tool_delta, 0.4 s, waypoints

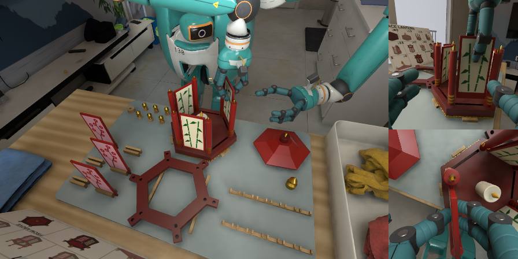R 81 381 484, -7 100 -3, -98 -7 -17, 0, tips 0 -8 145, 12 7 147, -12 7 146. L 194 405 456, -98 0 -19, -19 0 98, 89, tips 0 54 145, 12 -53 146, -12 -53 147. Base. Camera 1340, -5 74 67, 100 7 0

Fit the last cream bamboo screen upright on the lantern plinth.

R500499517500500500500t500526485i500479490m500480489 L500500500500500500501t500500500i500499500m500499500 B500500500
